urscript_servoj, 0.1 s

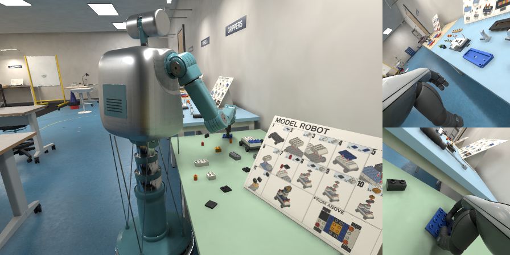R joints 20 23 -18 89 33 -59 -11, 511 -223 8, 0 0 -100, 90 44 0, 7, tips 18 31 106, 18 62 108, 7 44 67. L joints 24 57 -22 135 27 -108 78, 411 350 209, 0 1 -100, -78 -63 -1, 75, tips 15 -2 124, 23 -92 125, 6 -92 125. Torso joints 330. Base. Camera -719 -876 458, 76 59 -27, 60 -80 -4
servoj([0.3466, 0.4019, -0.3189, 1.5570, 0.5689, -1.0269, -0.1888]) # right
rq_move(236) # right
set_thumb([0.018, 0.031, 0.106]) # right
set_index([0.018, 0.062, 0.108]) # right
set_middle([0.007, 0.044, 0.067]) # right
servoj([0.4275, 0.9998, -0.3888, 2.3642, 0.4740, -1.8792, 1.3645]) # left
rq_move(56) # left
set_thumb([0.015, -0.002, 0.124]) # left
set_index([0.023, -0.092, 0.125]) # left
set_middle([0.006, -0.092, 0.125]) # left
set_torso([0.330])
set_base([0.000, 0.000, 0.0000])

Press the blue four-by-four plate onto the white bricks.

servoj([0.3304, 0.3984, -0.2826, 1.6720, 0.4837, -1.1230, -0.0527]) # right
rq_move(255) # right
set_thumb([0.018, 0.036, 0.104]) # right
set_index([0.019, 0.057, 0.106]) # right
set_middle([0.007, 0.044, 0.064]) # right
set_index([0.023, -0.091, 0.125]) # left
set_middle([0.006, -0.093, 0.125]) # left
set_base([0.000, 0.000, 0.0001])
